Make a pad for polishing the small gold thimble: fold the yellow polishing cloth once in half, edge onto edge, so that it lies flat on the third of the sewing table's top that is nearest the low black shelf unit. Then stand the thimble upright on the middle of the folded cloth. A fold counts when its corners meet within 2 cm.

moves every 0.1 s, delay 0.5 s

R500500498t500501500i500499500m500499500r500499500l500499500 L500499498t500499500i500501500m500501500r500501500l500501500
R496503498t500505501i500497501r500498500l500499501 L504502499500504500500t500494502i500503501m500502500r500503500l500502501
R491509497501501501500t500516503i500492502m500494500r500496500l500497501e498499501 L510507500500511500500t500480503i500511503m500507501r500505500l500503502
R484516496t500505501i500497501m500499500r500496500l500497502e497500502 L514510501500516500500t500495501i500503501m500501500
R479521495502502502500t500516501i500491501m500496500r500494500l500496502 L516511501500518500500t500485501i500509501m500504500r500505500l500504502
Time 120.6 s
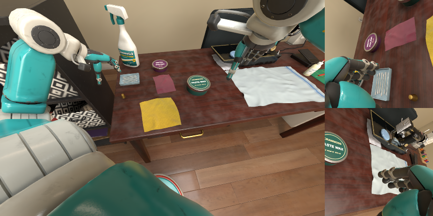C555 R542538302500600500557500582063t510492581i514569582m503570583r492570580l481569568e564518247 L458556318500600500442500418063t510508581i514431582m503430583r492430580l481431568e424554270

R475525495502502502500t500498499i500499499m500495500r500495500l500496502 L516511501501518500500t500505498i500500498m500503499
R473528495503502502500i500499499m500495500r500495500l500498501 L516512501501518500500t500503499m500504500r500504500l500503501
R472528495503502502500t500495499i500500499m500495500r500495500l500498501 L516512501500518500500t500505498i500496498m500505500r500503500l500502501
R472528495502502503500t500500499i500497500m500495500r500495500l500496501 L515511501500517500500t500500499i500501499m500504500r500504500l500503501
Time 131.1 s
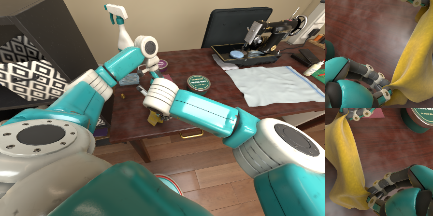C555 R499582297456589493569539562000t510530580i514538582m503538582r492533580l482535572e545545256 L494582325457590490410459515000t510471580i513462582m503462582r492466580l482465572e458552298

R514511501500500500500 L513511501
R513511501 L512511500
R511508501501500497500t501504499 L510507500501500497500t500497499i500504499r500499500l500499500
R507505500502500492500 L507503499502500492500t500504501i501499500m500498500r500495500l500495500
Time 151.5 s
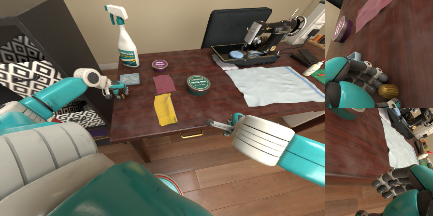C555 R550576282505600507557491582030t510511582i514550582m503551583r492551580l482553572e579539231 L454594331500600500431500427017t510483582i514456583m503455583r492455580l482454572e423551270

Lt501492497i499505498m500502498
Lt501489496i499506498
Li499507498m500503499r500503500l500502500
Ll500502500
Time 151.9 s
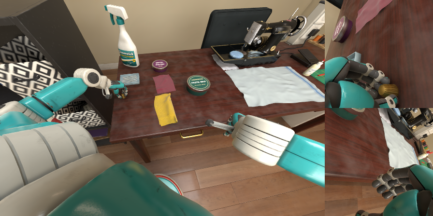C555 R550576282505600507557491582030t510511582i514550582m503551583r492551580l482553572e579539231 L454594331500600500431500427011t510481582i514459583m503460583r492461580l482460572e423551270

hold
hold
L501485498
L502471497
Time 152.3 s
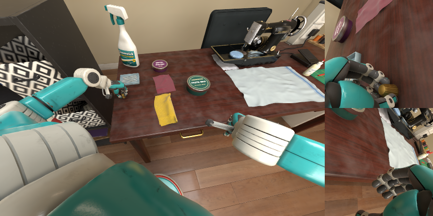C555 R550576282505600507557491582030t510511582i514550582m503551583r492551580l482553572e579539231 L454594331500600500431500427009t510479581i514459583m503460582r492465580l482464572e423551270

L507463496
L513462494500502500500
L525471490500508500500
L536484487500515500500
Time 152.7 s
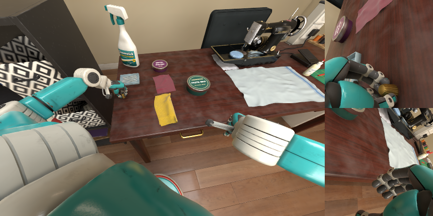C555 R550576282505600507557491582030t510511582i514550582m503551583r492551580l482553572e579539231 L454593331500600500431500427009t510479582i513460583m503461582r492466581l482465572e423551270

L544493484500518500500
L547497482500519500500
L549498482500519500500
L548499482500518500500
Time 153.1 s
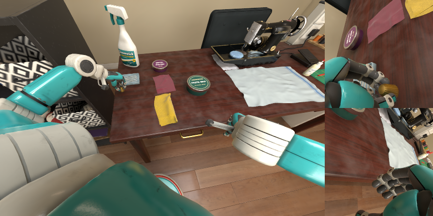C555 R550576282505600507557491582030t510511582i514550582m503551583r492551580l482553572e579539231 L459579330500600500430500429009t510479582i513460583m503461582r492466581l482465572e422548271

L545501482500518499500
L542505483500517499500e527462530
L533513487500511500500
L526521489
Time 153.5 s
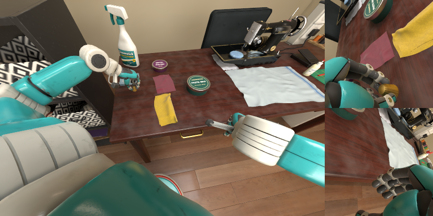C555 R550576282505600507557491582030t510511582i514550582m503551583r492551580l482553572e579539231 L480576323499600500412499453009t510479582i513460583m503461582r492466581l482465572e425541279

L517524493
L511522494
L506514496
L502505497
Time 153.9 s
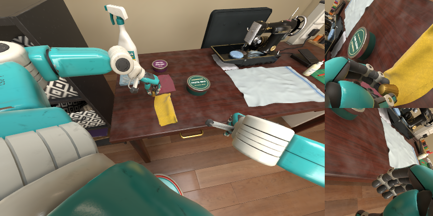C555 R550576282505600507557491582030t510511582i514550582m503551583r492551580l482553572e579539231 L496578317500600500404500472009t510479582i513460583m503461582r492466581l482465572e435526291

hold
hold
hold
hold
